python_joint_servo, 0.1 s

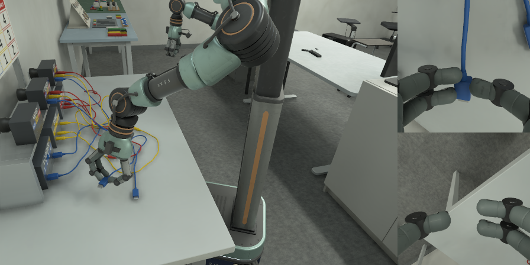R joints -14 12 124 12 -105 -75, 349 -271 168, 8 1 -100, 14 99 2, 24, tips 0 -21 129, 12 20 130, -12 20 131. L joints -37 54 98 29 -46 13, 303 537 64, 27 22 -94, -96 15 -24, 9, tips 0 14 130, 12 -10 130, -12 -14 131. Torso joints 887. Base. Camera -32 1042 580, 15 -83 -53, -98 -20 5
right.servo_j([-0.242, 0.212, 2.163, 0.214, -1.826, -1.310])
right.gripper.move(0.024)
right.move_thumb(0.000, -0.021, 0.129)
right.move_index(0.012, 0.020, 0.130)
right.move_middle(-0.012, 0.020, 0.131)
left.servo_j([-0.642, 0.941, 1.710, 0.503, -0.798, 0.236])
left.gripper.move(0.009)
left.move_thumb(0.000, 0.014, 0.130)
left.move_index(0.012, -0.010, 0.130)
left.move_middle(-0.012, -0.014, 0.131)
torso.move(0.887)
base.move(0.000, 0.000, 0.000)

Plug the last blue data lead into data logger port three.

right.move_thumb(0.000, -0.022, 0.129)
right.move_middle(-0.012, 0.021, 0.131)
left.servo_j([-0.572, 0.920, 1.696, 0.569, -0.811, 0.016])
left.gripper.move(0.000)
left.move_thumb(0.000, 0.005, 0.125)
left.move_index(0.012, -0.003, 0.126)
left.move_middle(-0.012, -0.006, 0.127)
